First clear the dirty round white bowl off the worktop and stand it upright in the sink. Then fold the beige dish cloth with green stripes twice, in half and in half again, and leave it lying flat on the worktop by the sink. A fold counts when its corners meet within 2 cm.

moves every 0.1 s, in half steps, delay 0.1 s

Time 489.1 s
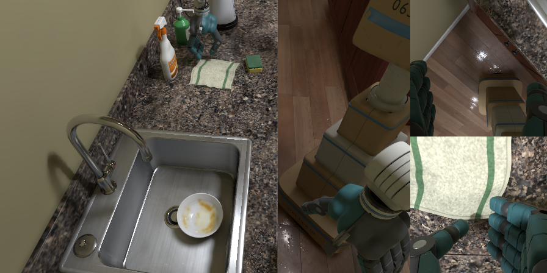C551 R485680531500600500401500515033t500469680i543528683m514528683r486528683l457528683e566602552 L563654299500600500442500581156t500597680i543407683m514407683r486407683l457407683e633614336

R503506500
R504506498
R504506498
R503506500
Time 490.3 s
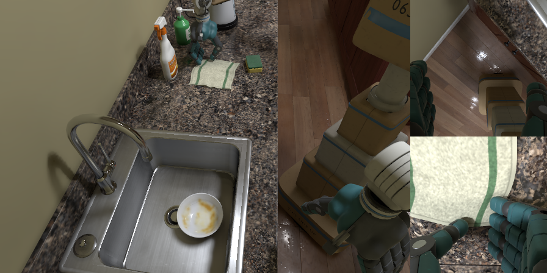C551 R485687531500600500401500515034t500469680i543529683m514529683r486529683l457529683e566607549 L563654299500600500442500581156t500597680i543407683m514407683r486407683l457407683e633614336

R506506500
R506506500
R506496500
Rt500499500
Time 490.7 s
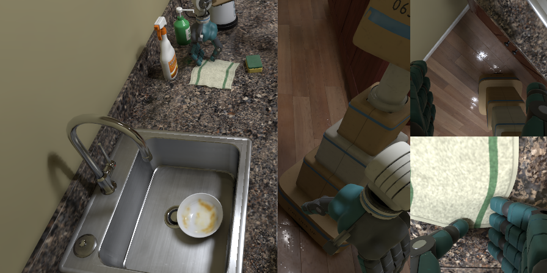C551 R485688530500600500401500515034t500469680i543529683m514529683r486529683l457529683e566608549 L563654299500600500442500581156t500597680i543407683m514407683r486407683l457407683e633614336

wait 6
R504498501
hold
Rt500501500i500498500m500498500r500498500l500498500
R504500501t500502500i500499500m500499500r500499500l500499500
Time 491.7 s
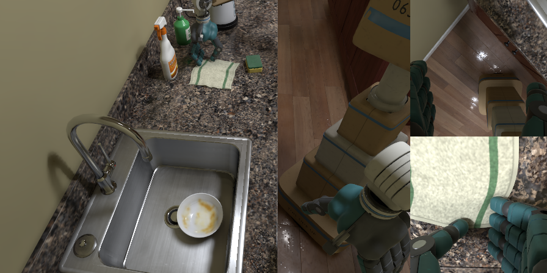C551 R485688531500600499401500515033t500469680i543528683m514528683r486528683l457528683e566608549 L563654299500600500442500581156t500597680i543407683m514407683r486407683l457407683e633614336

Rt500506499i500498500m500498500r500498500l500498500
Rt500509497i500497499m500497499r500497499l500497499
Rt500509497
R503498500t500508498i500496499m500496499r500496499l500496499
Rt500507499
